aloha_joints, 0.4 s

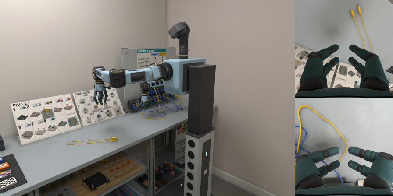R joints 63 11 -86 81 66 -86 -17, 432 17 86, -5 -1 -100, 5 100 -1, 17, tips 19 -16 109, 19 17 109, -19 17 109, -19 -17 109. L joints 70 83 -68 99 88 -92 -49, 437 454 250, 1 0 -100, -42 91 0, 24, tips 18 20 131, 19 -20 131, -19 -20 131, -19 20 131. Torso joints 830. Base. Camera -787 1135 626, 71 -66 -25, -68 -73 -2
[1.229, 1.443, -1.185, 1.722, 1.528, -1.614, -0.863, 0.21, 0.018, 0.020, 0.131, 0.019, -0.020, 0.131, -0.019, -0.020, 0.131, -0.019, 0.020, 0.131, 1.099, 0.186, -1.494, 1.412, 1.160, -1.509, -0.301, 0.15, 0.019, -0.016, 0.109, 0.019, 0.017, 0.109, -0.019, 0.017, 0.109, -0.019, -0.017, 0.109, 0.830, 0.000, 0.000, 0.000]

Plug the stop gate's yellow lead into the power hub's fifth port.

[1.229, 1.443, -1.185, 1.722, 1.528, -1.614, -0.863, 0.22, 0.019, 0.020, 0.131, 0.019, -0.021, 0.131, -0.019, -0.021, 0.130, -0.019, 0.021, 0.131, 1.028, 0.121, -1.529, 1.250, 1.110, -1.404, -0.363, 0.15, 0.019, -0.016, 0.109, 0.019, 0.016, 0.109, -0.019, 0.017, 0.109, -0.019, -0.016, 0.109, 0.830, 0.000, 0.000, 0.000]
